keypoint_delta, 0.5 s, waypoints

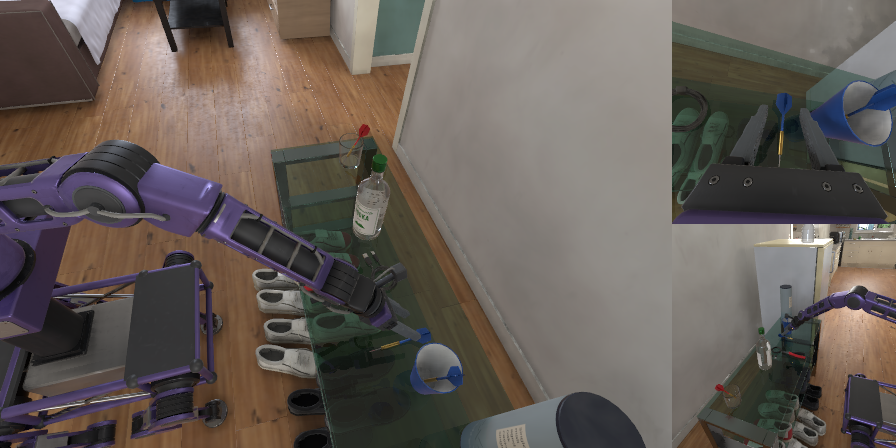R 187 681 247, 68 73 -4, 22 -26 -94, 47. Camera 753, 3 80 60, 100 -4 0

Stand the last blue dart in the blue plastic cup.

R546550497506497498504495498
